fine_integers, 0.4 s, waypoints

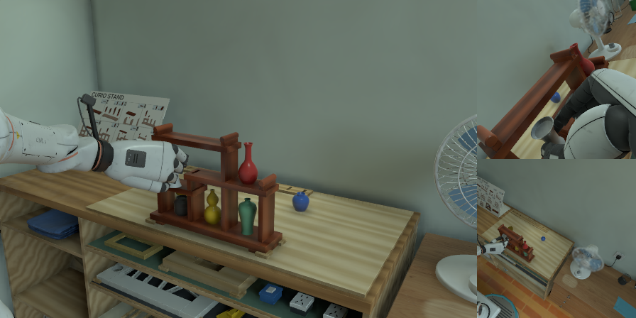R 596 151 182, 86 29 -42, 32 -95 0, 6, tips 22 47 176, 22 86 178, 10 63 89, -14 61 79, -31 59 72. Base. Camera -153 -505 475, 82 51 -28, 53 -85 0
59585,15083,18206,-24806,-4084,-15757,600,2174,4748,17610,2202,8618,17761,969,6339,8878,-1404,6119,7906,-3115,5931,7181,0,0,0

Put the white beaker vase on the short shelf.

60717,15320,18112,-24795,-4086,-15775,0,2330,5844,17310,2317,7613,17446,958,6286,8946,-1425,6159,7875,-3057,5928,7183,13,8,0
